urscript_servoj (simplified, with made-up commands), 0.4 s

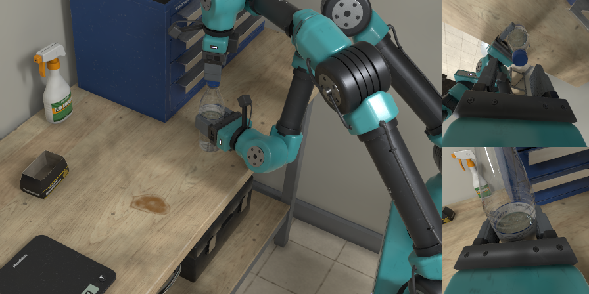R joints -11 45 129 -145 95 -21, 646 -133 106, 90 -44 1, -44 -90 0, 59. L joints -40 48 61 -16 83 -128, 636 -123 266, 1 -1 -100, 14 -99 1, 60. Camera 249 1160 1172, 20 -73 -65, -95 -32 6
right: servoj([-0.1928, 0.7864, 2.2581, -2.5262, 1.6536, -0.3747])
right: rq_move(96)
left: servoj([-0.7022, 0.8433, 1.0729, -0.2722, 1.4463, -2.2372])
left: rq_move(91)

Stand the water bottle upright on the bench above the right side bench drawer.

right: servoj([-0.1802, 0.8199, 2.2553, -2.5374, 1.6796, -0.3565])
right: rq_move(116)
left: servoj([-0.6953, 0.6032, 1.4426, -0.3817, 1.1194, -2.1722])
